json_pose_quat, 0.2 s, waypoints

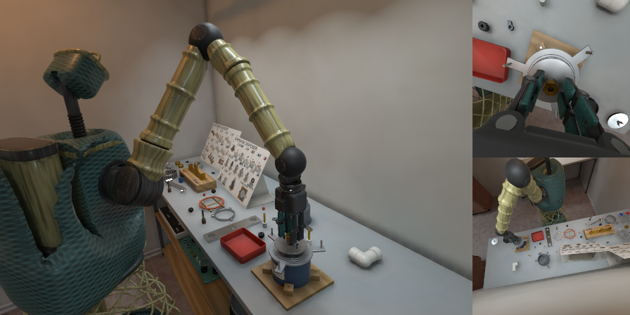R 217 -689 171, 0 0 -100, -44 -90 0, 37. Base. Camera -473 -921 667, 82 48 -32, 49 -87 -7
{"arm": {"position": [0.217, -0.689, 0.171], "rotation": [0.002, -0.974, 0.226, -0.001], "gripper": 0.037}, "base": [0.000, 0.000, 0.000]}

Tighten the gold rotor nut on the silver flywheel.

{"arm": {"position": [0.217, -0.689, 0.170], "rotation": [-0.001, -0.981, -0.193, -0.002]}}
